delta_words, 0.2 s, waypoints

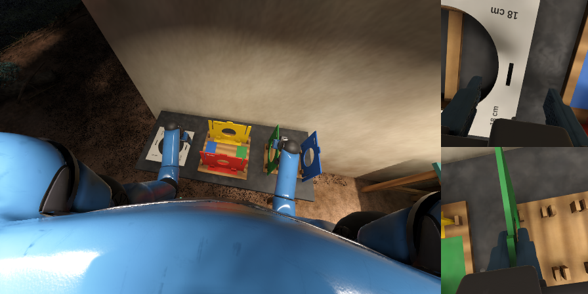R 332 762 411, 11 83 55, 98 0 -18, 10. L -237 836 463, 3 99 17, 98 0 -18, 76. Base. Camera 1725, 0 89 45, 100 0 0

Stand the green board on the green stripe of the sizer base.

R up 40 tipaway 0 close 10 L right 0 B500500500
